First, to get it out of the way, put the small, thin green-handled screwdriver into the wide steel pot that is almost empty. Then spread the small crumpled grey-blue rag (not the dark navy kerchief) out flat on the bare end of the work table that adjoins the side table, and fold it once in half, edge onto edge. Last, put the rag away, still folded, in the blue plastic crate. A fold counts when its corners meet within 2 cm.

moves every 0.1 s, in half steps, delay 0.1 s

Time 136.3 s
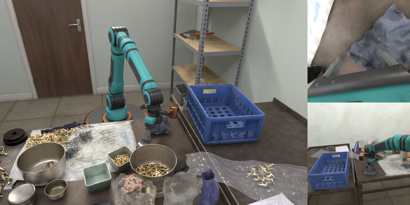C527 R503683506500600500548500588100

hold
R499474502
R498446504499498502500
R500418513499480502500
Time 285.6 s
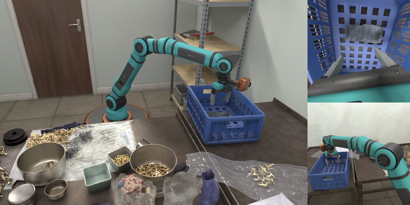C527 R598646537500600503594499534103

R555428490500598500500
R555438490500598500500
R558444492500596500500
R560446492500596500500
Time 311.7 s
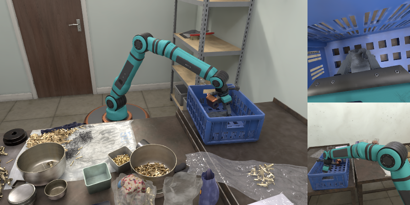C527 R618671555537593505517499401045

R501482507
hold
R497496501498500499500
hold
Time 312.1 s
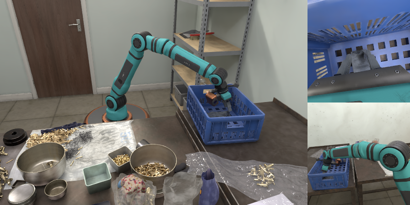C527 R618668556540592503516496401045

hold
hold
R497514510500502500462
R496532516498502499500
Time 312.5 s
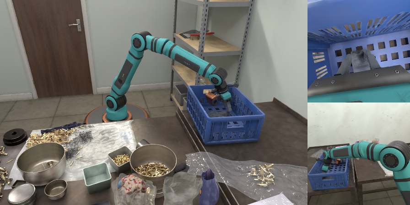C527 R618668556540592502516495401045

R496542516
R497542510
R498538504
R499534502
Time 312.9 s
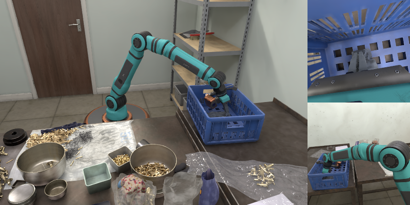C527 R618675558540592501515495401004

hold
R497510501
hold
hold
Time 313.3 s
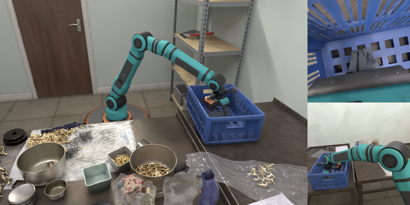C527 R618678558541591501515494401004

hold
R500502487504498502538
R504502475508496502500
R502502474
R502504483
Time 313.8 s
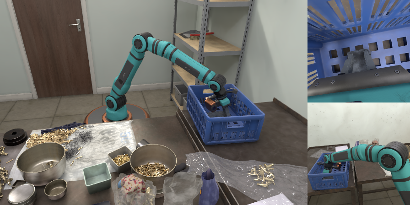C527 R619678555540592504516498401042

hold
hold
hold
R499502502
hold
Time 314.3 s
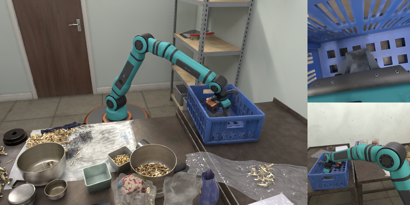C527 R619678554540592505517499401042

hold
R497496501500500500500
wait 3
R499500502500500500506
R499502502
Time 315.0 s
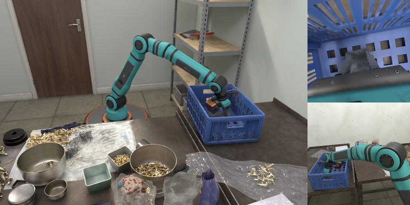C527 R619678554540592506517499401042

hold
R499502502
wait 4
R499502502502498501500
R502500501504498500500
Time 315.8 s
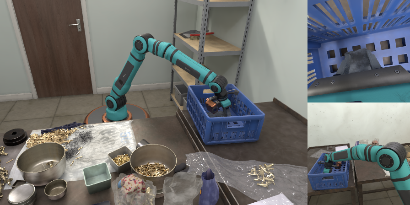C527 R619678554540592506517500401048

R500500500504498500500
hold
R499500502
hold
hold
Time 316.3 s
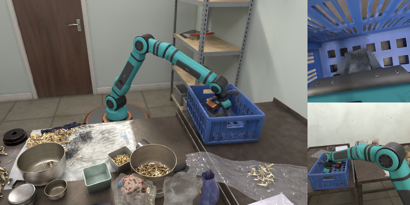C527 R619678554539591509518502402048

R499502497500500500490
R499504493500500500490
R499504493498500499497
hold
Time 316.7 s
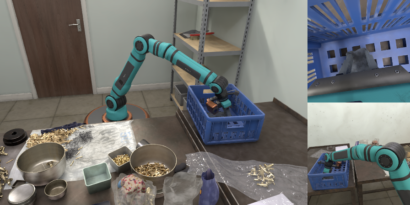C527 R619678553540591509518502402035

hold
R498504499499500502500
hold
hold
hold
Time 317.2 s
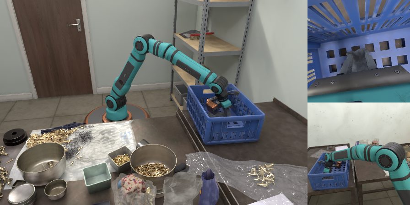C527 R619678553539592508518501402035

hold
R500504500500500500490
R500504500502500501490
R499504502502500501497
hold
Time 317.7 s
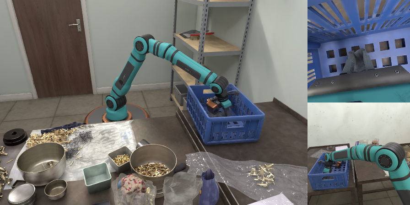C527 R619678553539592509518502402025

R497504501500500500497
hold
hold
hold
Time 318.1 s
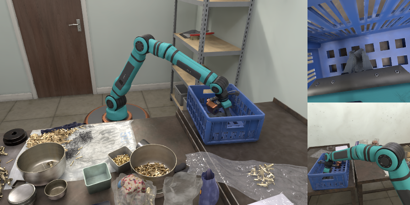C527 R619678553539592509518502402020

hold
R496482498
R495462493499500502503
R491448478498506508500
R490444463499514515500
R489456452498520521497
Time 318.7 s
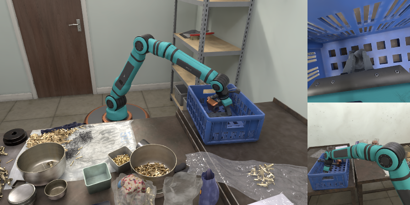C527 R618673551537592508516502401023

R490466450497520523500
R491478464498516517500
hold
R496494494
